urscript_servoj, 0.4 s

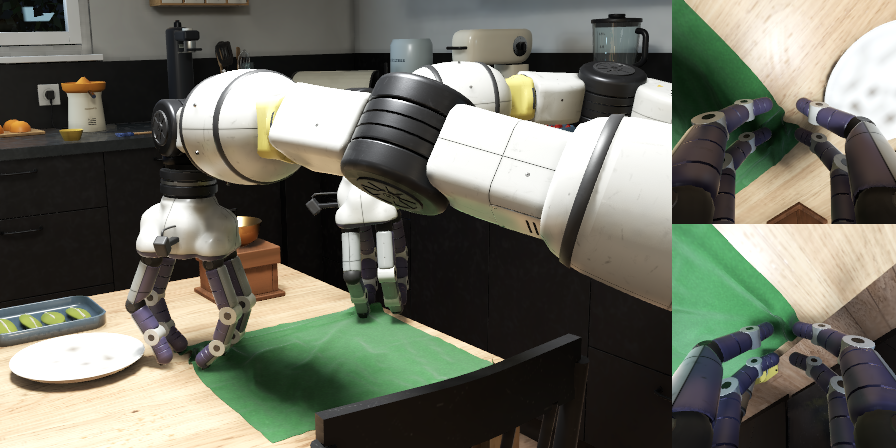R joints 106 11 -102 62 -70 93 -60, 826 -96 777, -10 -3 -99, 33 -95 0, 30, tips 29 -29 233, 29 26 232, -29 21 232, -29 -21 232. L joints 108 7 -122 37 -59 86 42, 974 244 777, 2 4 -100, 95 32 3, 38, tips 29 32 235, 29 -32 234, -29 -35 235, -29 32 235. Torso joints 386. Camera 131 1174 1232, 51 -83 -21, -85 -52 -2
servoj([1.8442, 0.1920, -1.7860, 1.0749, -1.2298, 1.6265, -1.0498]) # right
rq_move(218) # right
set_thumb([0.029, -0.029, 0.233]) # right
set_index([0.029, 0.026, 0.232]) # right
set_middle([-0.029, 0.021, 0.232]) # right
set_ring([-0.029, -0.021, 0.232]) # right
servoj([1.8830, 0.1281, -2.1337, 0.6378, -1.0314, 1.4994, 0.7391]) # left
rq_move(207) # left
set_thumb([0.029, 0.032, 0.235]) # left
set_index([0.029, -0.032, 0.234]) # left
set_middle([-0.029, -0.035, 0.235]) # left
set_ring([-0.029, 0.032, 0.235]) # left
set_torso([0.386])

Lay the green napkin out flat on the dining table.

servoj([1.8798, 0.1931, -1.7901, 1.0876, -1.1984, 1.6426, -1.0216]) # right
rq_move(208) # right
set_thumb([0.029, -0.032, 0.235]) # right
set_index([0.029, 0.031, 0.235]) # right
set_middle([-0.029, 0.032, 0.235]) # right
set_ring([-0.029, -0.031, 0.235]) # right
servoj([1.9179, 0.1488, -2.1314, 0.6802, -1.0372, 1.5076, 0.7383]) # left
rq_move(206) # left
set_middle([-0.029, -0.032, 0.235]) # left
